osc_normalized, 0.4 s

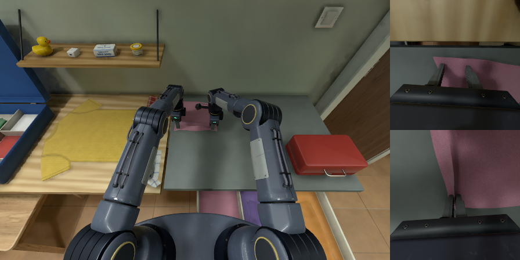R 650 -101 794, 0 0 -100, 100 -9 0, 5. L 677 93 796, 0 0 -100, 100 -9 0, 46. Base. Head 0 52. Camera 49 0 1536, 61 0 -79, 0 -100 0

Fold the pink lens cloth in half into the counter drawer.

[0.000, 0.000, 0.000, 0.000, 0.000, 0.000, 0.88, 0.003, 0.000, -0.028, 0.000, 0.000, 0.000, 0.17, 0.000, 0.000, 0.000, 0.000, 0.000]
